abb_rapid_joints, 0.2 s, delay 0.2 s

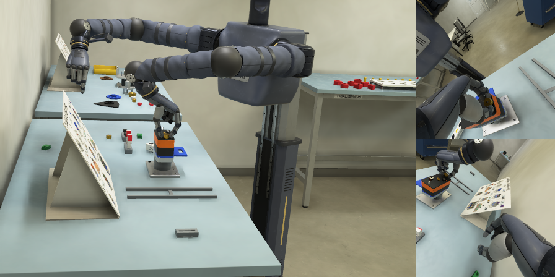R joints 96 59 -93 84 117 -64 -44, 579 -288 1088, 0 0 -100, 45 89 0, 10, tips 16 29 125, 15 65 125, 7 44 74, -10 40 66, -21 39 60. L joints 92 9 -105 78 122 -102 -134, 440 38 996, 0 -1 -100, 94 -35 0, 16, tips 16 -31 124, 24 -62 125, 6 -62 125, -10 -43 56, -22 -41 51. Torso joints 754. Base. Camera 1465 1550 1490, -60 -76 -27, -79 60 8
T_ROB_R: MoveAbsJ [95.7,59.4,-93.4,83.9,117.5,-63.5,-44.0], vmax, fine, tool0;
T_ROB_R: g_MoveTo 10.1;
T_ROB_R: Set_thumb [15.6,29.3,124.6];
T_ROB_R: Set_index [15.3,64.8,125.4];
T_ROB_R: Set_middle [6.7,43.9,73.7];
T_ROB_R: Set_ring [-9.8,40.3,66.0];
T_ROB_R: Set_little [-21.1,38.7,59.9];
T_ROB_L: MoveAbsJ [92.1,9.4,-104.7,77.8,122.2,-102.1,-133.6], vmax, fine, tool0;
T_ROB_L: g_MoveTo 16.0;
T_ROB_L: Set_thumb [16.3,-31.1,124.0];
T_ROB_L: Set_index [23.9,-62.1,124.8];
T_ROB_L: Set_middle [5.6,-62.0,125.3];
T_ROB_L: Set_ring [-9.9,-43.4,55.7];
T_ROB_L: Set_little [-21.6,-41.5,50.8];
Set_torso [754.4];
Set_base [0.0,0.0,0.0];

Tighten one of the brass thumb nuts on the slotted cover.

T_ROB_R: MoveAbsJ [95.7,59.4,-93.4,84.0,117.4,-63.5,-43.9], vmax, fine, tool0;
T_ROB_R: g_MoveTo 10.5;
T_ROB_R: Set_thumb [15.7,29.1,124.7];
T_ROB_R: Set_index [15.2,64.0,124.6];
T_ROB_R: Set_middle [6.7,44.0,73.9];
T_ROB_R: Set_ring [-9.9,40.1,65.3];
T_ROB_R: Set_little [-20.8,38.6,59.9];
T_ROB_L: MoveAbsJ [92.1,11.6,-103.6,78.5,124.2,-99.4,-126.2], vmax, fine, tool0;
T_ROB_L: g_MoveTo 21.9;
T_ROB_L: Set_thumb [15.3,-28.0,123.9];
T_ROB_L: Set_index [23.9,-65.1,124.8];
T_ROB_L: Set_middle [5.6,-65.0,125.3];
T_ROB_L: Set_ring [-10.0,-43.7,55.4];
T_ROB_L: Set_little [-21.2,-41.5,50.8];
Set_base [0.1,0.0,0.0];
